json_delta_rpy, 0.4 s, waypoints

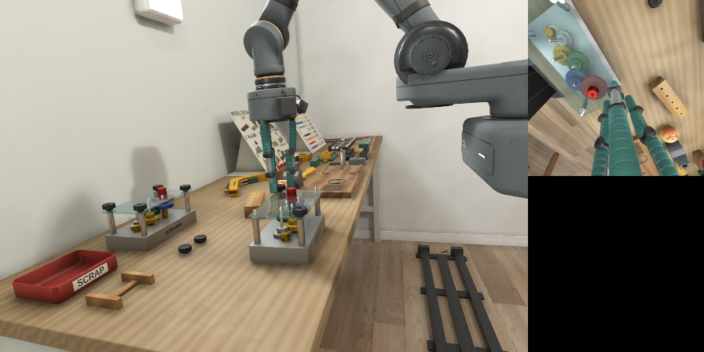R 503 -62 900, -1 0 -100, 96 26 -1, 32. Base. Camera 268 638 1062, 35 -92 -19, -94 -34 -8

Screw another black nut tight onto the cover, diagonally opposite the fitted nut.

{"arm": {"position": {"x": 0.3, "y": -0.2, "z": -0.1}, "rotation": {"roll": 0.2, "pitch": -0.4, "yaw": 22.7}, "grip": 0.15}}
